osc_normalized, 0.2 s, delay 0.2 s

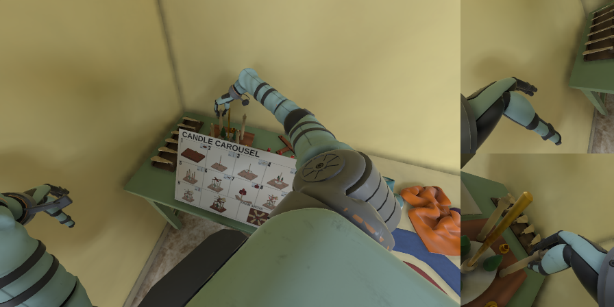R 564 -441 154, 6 3 -100, 69 72 6, 4, tips 12 32 104, 20 51 105, 6 45 105. L 441 154 227, 0 0 -100, -100 0 0, 81, tips 13 10 103, 18 -89 104, 3 -90 105. Base. Head -41 49. Camera 87 -54 626, 44 -43 -78, -66 -75 4

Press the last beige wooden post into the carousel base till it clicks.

[0.000, 0.000, 0.000, 0.000, 0.000, 0.000, 1.00, -0.008, -0.019, 0.005, 0.002, 0.008, 0.003, 0.000, -0.013, -0.006, -0.002, 0.001, 0.001, 0.000, 0.000, 0.000, -1.00, 0.000, 0.000, 0.000, 0.000, 0.000, 0.000, 0.000, 0.000, 0.000, 0.000, 0.000, 0.000, 0.000, 0.000]
